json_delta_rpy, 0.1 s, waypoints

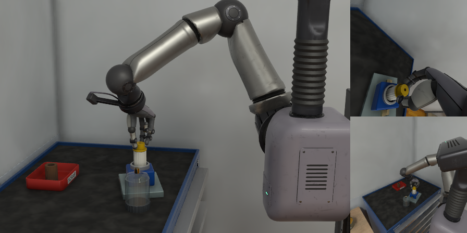R 402 -238 122, 0 0 -100, -47 -88 0, 30, tips 12 18 104, 19 61 106, 4 60 105, -9 35 49. Base. Camera 331 1065 532, -1 -97 -25, -100 1 0

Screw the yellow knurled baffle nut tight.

{"arm": {"position": {"x": 0.0, "y": 0.2, "z": 0.0}, "rotation": {"roll": -0.5, "pitch": 0.2, "yaw": 47.1}, "grip": 0.40, "thumb": {"thumb_x": -0.1, "thumb_y": -0.9, "thumb_z": 0.0}, "index": {"index_x": 0.0, "index_y": 0.8, "index_z": 0.0}, "middle": {"middle_x": 1.0, "middle_y": 0.9, "middle_z": -0.1}, "ring": {"ring_x": 0.0, "ring_y": -1.3, "ring_z": 5.3}}, "base": {"forward": -0.1, "left": 0.0, "turn_left": 0.0}}
